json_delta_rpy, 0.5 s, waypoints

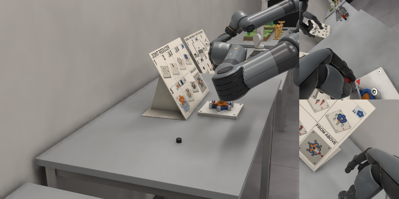R 512 -343 966, 0 0 -100, 97 24 0, 26, tips 17 17 124, 26 76 125, 6 44 75, -13 40 67. L 401 -36 898, 1 -3 -100, -16 99 -3, 3, tips 17 -36 123, 24 -53 125, 6 -58 124, -13 -42 56. Camera 48 1517 1373, 39 -87 -31, -91 -40 -3

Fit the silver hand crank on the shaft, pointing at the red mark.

{"right": {"position": {"x": -0.1, "y": 0.0, "z": 0.0}, "thumb": {"thumb_x": 0.1, "thumb_y": -0.1, "thumb_z": 0.0}, "index": {"index_x": 0.4, "index_y": 0.5, "index_z": 0.0}, "middle": {"middle_x": 0.0, "middle_y": -0.2, "middle_z": -0.1}, "ring": {"ring_x": -0.2, "ring_y": -0.1, "ring_z": -0.6}}, "left": {"position": {"x": 1.0, "y": 1.1, "z": -2.0}, "grip": 0.00, "thumb": {"thumb_x": 1.8, "thumb_y": -14.4, "thumb_z": -5.1}, "index": {"index_x": -1.0, "index_y": 7.5, "index_z": -2.9}, "middle": {"middle_x": 0.0, "middle_y": 9.0, "middle_z": -4.0}, "ring": {"ring_x": 0.0, "ring_y": -1.0, "ring_z": 0.0}}}
